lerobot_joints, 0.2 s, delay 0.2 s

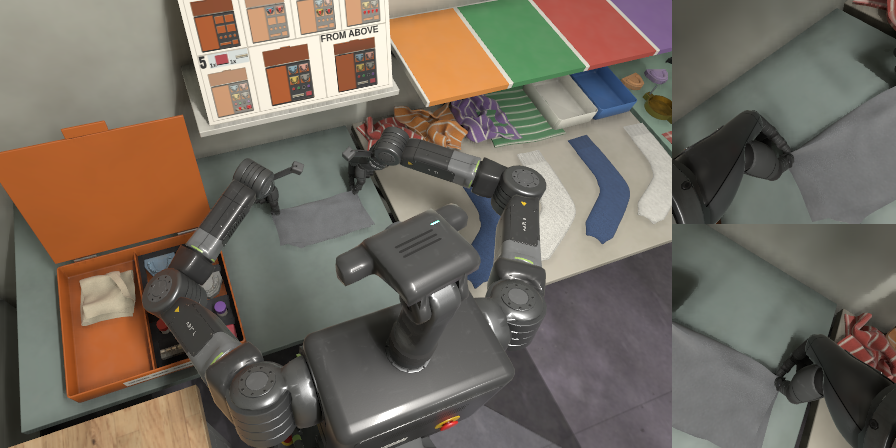R joints 80 41 -83 87 -109 65 -127, 553 -162 828, -30 21 -93, 95 1 -30, 0, tips 15 39 123, 17 53 125, 7 45 63, -10 43 56, -22 42 51. L joints 66 23 -62 82 54 -80 51, 556 61 827, -30 -17 -94, -95 8 30, 0, tips 16 -38 123, 17 -53 124, 6 -45 63, -10 -43 56, -22 -42 51. Torso joints 250. Base. Camera -114 215 1901, 46 -23 -86, -34 -94 7
{"right_j1.pos": 79.7, "right_j2.pos": 40.9, "right_j3.pos": -83.4, "right_j4.pos": 87.4, "right_j5.pos": -108.9, "right_j6.pos": 65.2, "right_j7.pos": -126.7, "right_grip.pos": 0, "right_thumb_x.pos": 15.2, "right_thumb_y.pos": 39.4, "right_thumb_z.pos": 123.2, "right_index_x.pos": 17.4, "right_index_y.pos": 53.0, "right_index_z.pos": 124.7, "right_middle_x.pos": 6.9, "right_middle_y.pos": 45.1, "right_middle_z.pos": 62.6, "right_ring_x.pos": -10.1, "right_ring_y.pos": 42.8, "right_ring_z.pos": 55.7, "right_little_x.pos": -21.7, "right_little_y.pos": 41.8, "right_little_z.pos": 51.1, "left_j1.pos": 66.5, "left_j2.pos": 22.9, "left_j3.pos": -62.2, "left_j4.pos": 82.3, "left_j5.pos": 53.7, "left_j6.pos": -80.3, "left_j7.pos": 50.5, "left_grip.pos": 0, "left_thumb_x.pos": 15.6, "left_thumb_y.pos": -38.0, "left_thumb_z.pos": 123.5, "left_index_x.pos": 16.6, "left_index_y.pos": -52.8, "left_index_z.pos": 124.2, "left_middle_x.pos": 6.5, "left_middle_y.pos": -44.8, "left_middle_z.pos": 62.5, "left_ring_x.pos": -10.4, "left_ring_y.pos": -43.1, "left_ring_z.pos": 55.7, "left_little_x.pos": -21.9, "left_little_y.pos": -42.1, "left_little_z.pos": 51.0, "t1.pos": 250.3, "forward.pos": 0.0, "left.pos": 0.0, "turn_left.pos": 0.0}

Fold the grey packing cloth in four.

{"right_j1.pos": 79.7, "right_j2.pos": 41.1, "right_j3.pos": -83.4, "right_j4.pos": 86.4, "right_j5.pos": -109.7, "right_j6.pos": 64.4, "right_j7.pos": -127.3, "right_grip.pos": 0, "right_thumb_x.pos": 15.8, "right_thumb_y.pos": 47.6, "right_thumb_z.pos": 120.4, "right_index_x.pos": 18.5, "right_index_y.pos": 44.6, "right_index_z.pos": 121.5, "right_middle_x.pos": 6.8, "right_middle_y.pos": 44.4, "right_middle_z.pos": 63.2, "right_ring_x.pos": -10.7, "right_ring_y.pos": 42.3, "right_ring_z.pos": 55.9, "right_little_x.pos": -21.3, "right_little_y.pos": 41.7, "right_little_z.pos": 51.2, "left_j1.pos": 66.8, "left_j2.pos": 21.7, "left_j3.pos": -62.2, "left_j4.pos": 81.0, "left_j5.pos": 52.6, "left_j6.pos": -79.1, "left_j7.pos": 50.5, "left_grip.pos": 0, "left_thumb_x.pos": 15.7, "left_thumb_y.pos": -46.8, "left_thumb_z.pos": 120.3, "left_index_x.pos": 17.6, "left_index_y.pos": -45.2, "left_index_z.pos": 121.2, "left_middle_x.pos": 6.4, "left_middle_y.pos": -44.7, "left_middle_z.pos": 63.2, "left_ring_x.pos": -10.6, "left_ring_y.pos": -43.4, "left_ring_z.pos": 55.4, "left_little_x.pos": -21.2, "left_little_y.pos": -41.2, "left_little_z.pos": 51.6, "t1.pos": 250.3, "forward.pos": 0.1, "left.pos": 0.0, "turn_left.pos": 0.0}
